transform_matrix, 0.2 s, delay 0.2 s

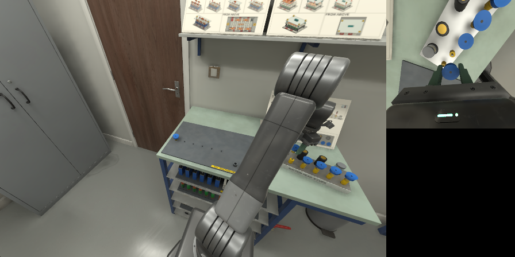R 547 -268 1014, 0 0 -100, -87 -49 0, 38. Base. Camera -88 29 1533, 73 28 -63, 36 -93 0
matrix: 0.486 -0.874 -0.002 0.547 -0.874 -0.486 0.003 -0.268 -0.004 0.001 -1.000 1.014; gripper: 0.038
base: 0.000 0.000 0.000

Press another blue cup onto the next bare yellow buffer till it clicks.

matrix: 0.474 -0.880 -0.004 0.549 -0.880 -0.474 0.003 -0.287 -0.005 0.002 -1.000 1.001; gripper: 0.029
